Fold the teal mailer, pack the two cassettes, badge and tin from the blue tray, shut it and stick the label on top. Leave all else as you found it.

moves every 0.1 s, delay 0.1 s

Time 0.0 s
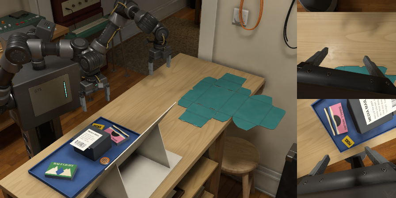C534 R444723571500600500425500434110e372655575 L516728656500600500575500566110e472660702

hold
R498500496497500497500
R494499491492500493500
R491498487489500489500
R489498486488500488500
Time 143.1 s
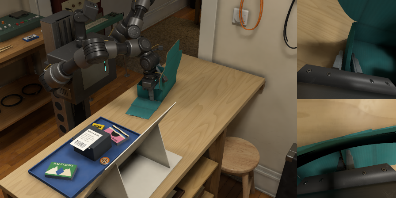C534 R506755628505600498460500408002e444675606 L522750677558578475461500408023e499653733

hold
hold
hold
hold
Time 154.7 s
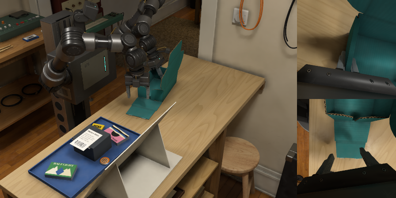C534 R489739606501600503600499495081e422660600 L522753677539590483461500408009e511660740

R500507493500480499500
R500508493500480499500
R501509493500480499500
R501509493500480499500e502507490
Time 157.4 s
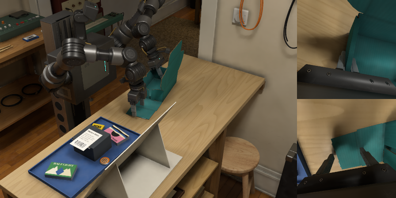C534 R488752601502600505539494592081e423668590 L522753677539590483461500408009e511660740

R503506501
R505511502
R504511502
R502507501
R502503501
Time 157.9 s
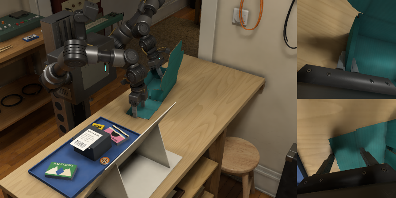C534 R490755601502600505539494592081e425669590 L522753677539590483461500408009e511660740

R502503503
hold
R502503504
R502503504
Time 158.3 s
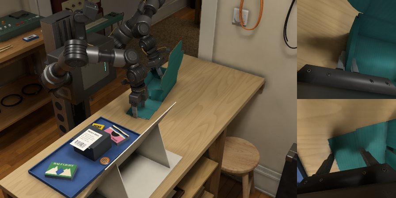C534 R490755602502600504539496592081e426669591 L522753677539590483461500408009e511660740

R502503505
R502503504
hold
R502502503
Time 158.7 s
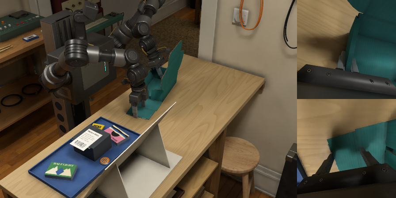C534 R490755602502600504539496592081e426669591 L522753677539590483461500408009e511660740

R502501503
hold
R502500503
R502499503
hold
R502498503
R502497504
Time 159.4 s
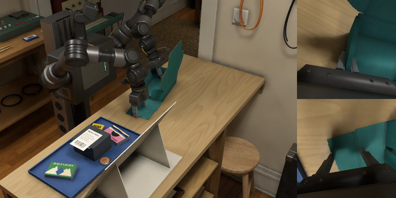C534 R490755602502600504539495592081e426669591 L522753677539590483461500408009e511660740

R502496504
R502496503
R502496503
R502496503
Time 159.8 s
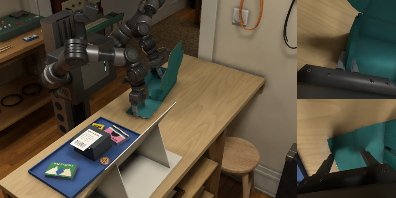C534 R490753602502600504539495592081e426669591 L522753678539590483461500408009e511660740

R502496503
R502496503
hold
hold
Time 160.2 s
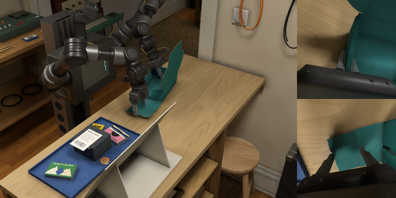C534 R490752602502600504539495592081e425668592 L522753678539590483461500408009e511660740

hold
R502498503
R502496504
R502494504
R502493505
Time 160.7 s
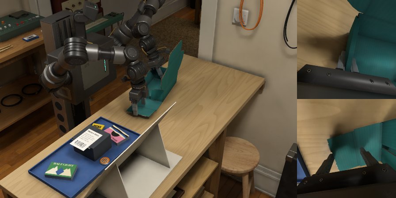C534 R490751602502600504539495592081e425667592 L522753678539590483461500408009e511660740

R503492505
R503492506
R503492506
R504493507
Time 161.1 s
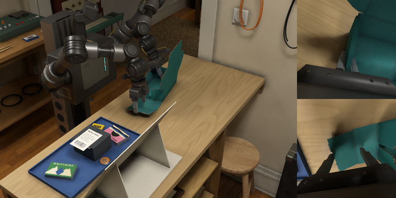C534 R490748603502600504539495592081e425666594 L522753678539590483461500408009e511660740

R504494507
R504494507
R504494507
R504494508
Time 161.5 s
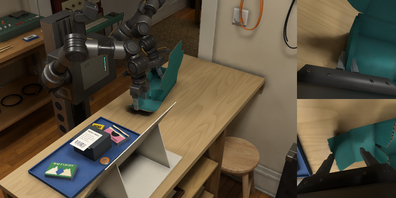C534 R491745605502600504540496592081e425665597 L522753678539590483461500408009e511660740

R504495508
R504495509
R504496510
R504496510
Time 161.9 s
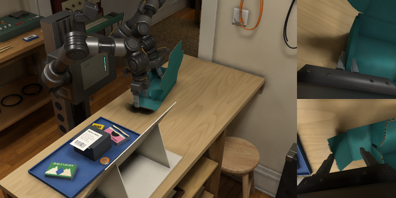C534 R492742607502600504540496592081e426663599 L522753678539590483461500408009e511660740

R505497509
R504497508
R503498506
hold
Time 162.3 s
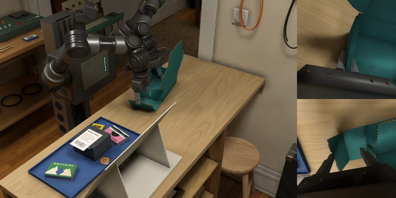C534 R493740610502600504539495592081e426663600 L522753678539590483461500408009e511660740

hold
hold
R498498492501500499495
R495495484502500497482
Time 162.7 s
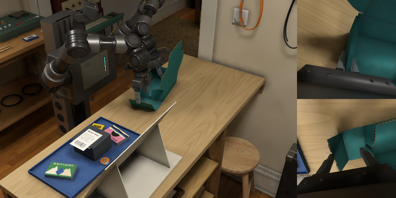C534 R493740610502600505539495592081e426663600 L522753678539590483461500408009e511660740

R493496479505501495500
R492500478508501494475
R492503478509501493500
R492503478509500493485
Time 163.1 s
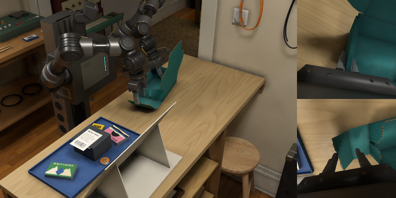C534 R490739602509599512539485591049e416665587 L522753678539590483461500408009e511660740

R492502478509500493500
R491503478509501494486
R491508480509502493500
R492513482510502492488
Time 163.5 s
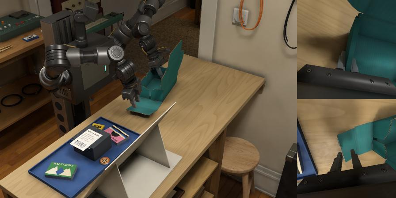C534 R486740594520595524538470588021e404672574 L522753678539590483461500408009e511660740

R494516484510502491500e472524468
R495516486509502492500
R497515494507501494500
R500514501505501496493
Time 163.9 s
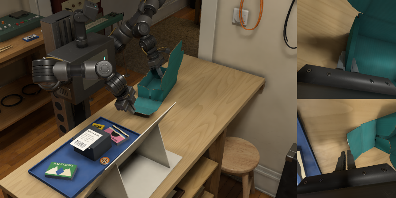C534 R483746588532589534536455582007e394681563 L522753678539590483461500408009e511660740

R502514505504500497500
R502514505503500498500
R502510503
hold
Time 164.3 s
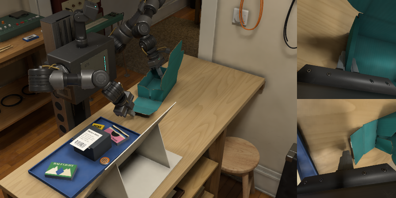C534 R483752590535585538534450580000e393686560 L522753678539590483461500408009e511660740

R501501500
hold
hold
R503502504
R505503509499500500500
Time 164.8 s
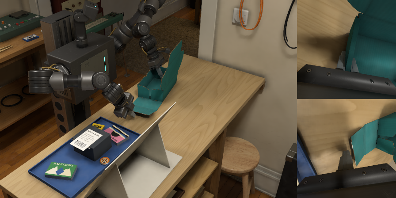C534 R483752590535585539534450580000e393686560 L522753678539590483461500408009e511660740

R505503510
R503500507
R503497505501500500500
R504494506503500499500
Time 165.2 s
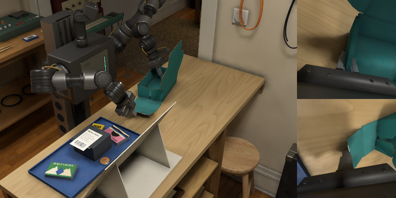C534 R485752593535586538534450580000e395685561 L522753678539590483461500408009e511660740

R505492509506500498500
R505490511507500498500
R505489513508500497500
R506489515509500497500
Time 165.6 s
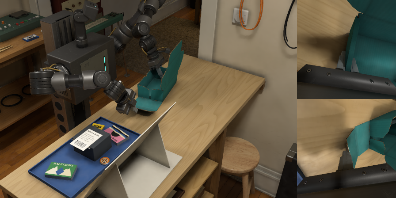C534 R486748597538581545532443575000e394687559 L522753678539590483461500408009e511660740

R506492515510500497500
R506495514510500497500
R505503513509500497500
R506510512507500497500
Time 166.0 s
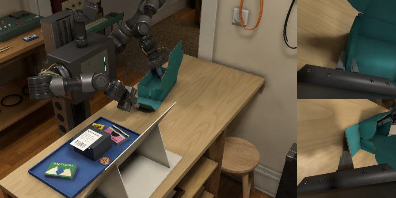C534 R488746602542573554530432567000e393693556 L522753678539590483461500408009e511660740

R505512511
R504511509502500499500
R502503506
R502494505
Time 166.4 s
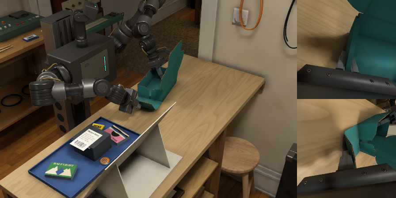C534 R490749605544570557528429565000e394696555 L522753678539590483461500408009e511660740

R502488506
R503486507e501490505
R503485508
R504484510
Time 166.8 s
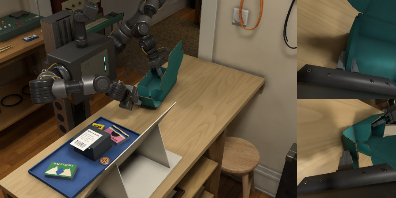C534 R490744607544570557528429565000e395693557 L522753677539590483460500408009e511660740

R505484511
R506485512
R506486514
R506487515
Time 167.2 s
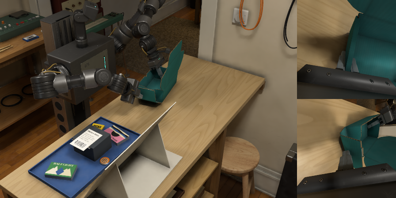C534 R492737612544570557528429565000e397689559 L522753677539590483460500408009e511660740

R506488515
R507490515
R505494510
hold
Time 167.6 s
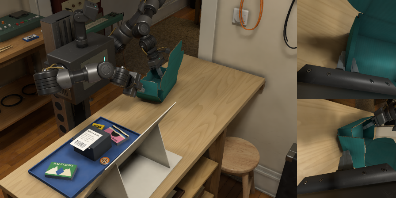C534 R495733617544570557528429565000e400687561 L522753677539590483460500408009e511660740

hold
R501501500
hold
R502500503500500499514
R502499508500502498509
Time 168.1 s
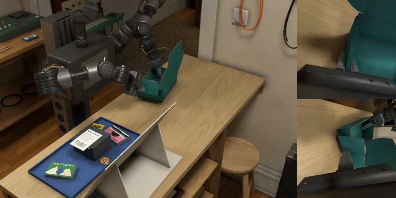C534 R495733617544569557528429565000e400687561 L522753677539590483460500408009e511660740

R503500511499502498520
R504501511
R505503509500500500516
R504506507
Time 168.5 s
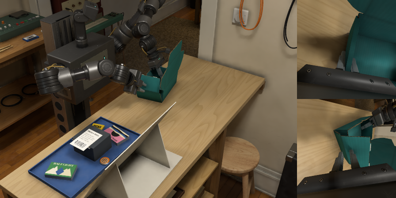C534 R496733621546569555528429565027e402687562 L522753677539590483460500408009e511660740

R504506506500500500512
R504507507e505498503
R505505509
R505504510498500501500
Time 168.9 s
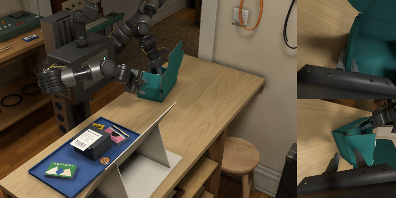C534 R497735624547569556527429565045e404686563 L522753677539590483460500408009e511660740

R505502511496500502500
R506502512495500502500
R506502512493500503500
R505502510491500503500
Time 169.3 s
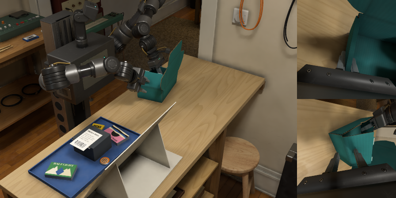C534 R499735628545572552529433568045e409682567 L522753677539590483461500408009e511660740

R504502508492500503500
R503502505
R502502502
hold
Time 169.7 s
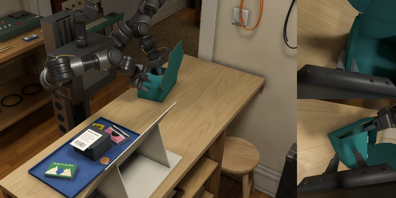C534 R500735631543578546531440573045e412679571 L522753678539590483461500408009e511660740

hold
R502504502496500502500
R503508504493500503500
R503510504490501503500
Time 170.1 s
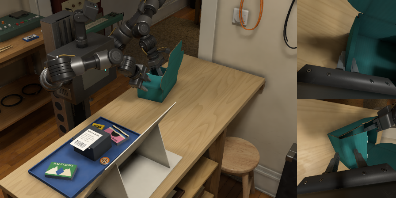C534 R500736631541580544532442575045e414677574 L522753677539590483461500408009e511660740

R503510503488501503500
R503511501487502502500
R504512501486502501500
R504513500486502501500e511483528
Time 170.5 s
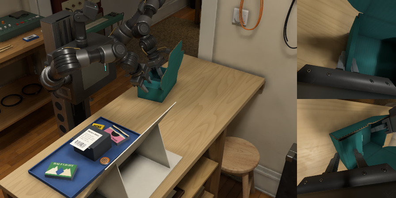C534 R501740632539587530535456582045e418671582 L522753678539590483461500408009e511660740

R504512500486502501500
R504512500486502500500
R503512499486501500500
R503512499487501500500
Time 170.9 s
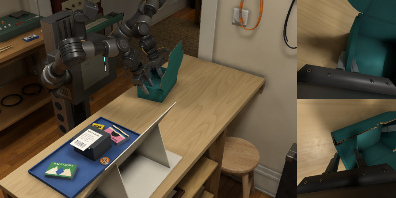C534 R502744633539591512538473588045e424665593 L522753678539590483461500408009e511660740

R503511500489501499500
R503510500490501498500
R503509499490501498496
R502508497491501497500
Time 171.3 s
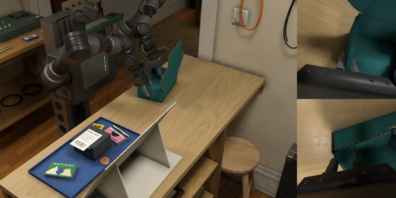C534 R503748633540592497539486591045e427663601 L522753678539590483461500408009e511660740

R501506497493501497500
R501504498496500497500
R501502499498500499500
hold
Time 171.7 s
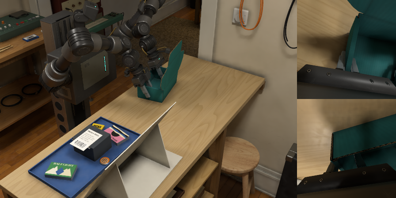C534 R503750632543589489539492592041e429662604 L522753678539590483461500408009e511660740

hold
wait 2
R500502498499500501494
R500503497498500501488
R500503497498500501500
